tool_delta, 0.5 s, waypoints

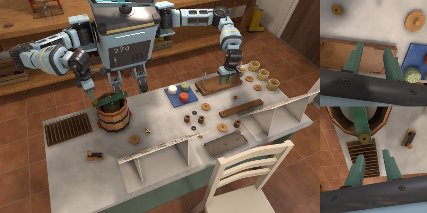R -317 794 710, 0 100 0, 50 0 -87, 33. L 423 943 968, -1 100 1, -96 -1 -30, 38. Base. Camera 1094, 2 78 63, 100 -3 0

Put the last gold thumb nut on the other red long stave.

R500500500500500500500 L529383578501502482500 B500500500
